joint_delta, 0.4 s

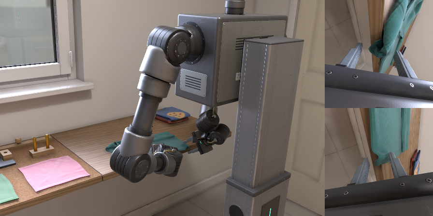R joints 56 6 -144 103 -61 -100 110, 385 -158 8, 82 9 -56, 56 7 83, 44. L joints 3 23 -79 98 48 -28 108, 381 60 8, 80 -33 -50, 47 -18 86, 71. Torso joints 856. Base. Camera -706 937 697, 73 -61 -31, -64 -77 3

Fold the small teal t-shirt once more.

R508492493491501515511501 L506487508484497497502505 B500500500
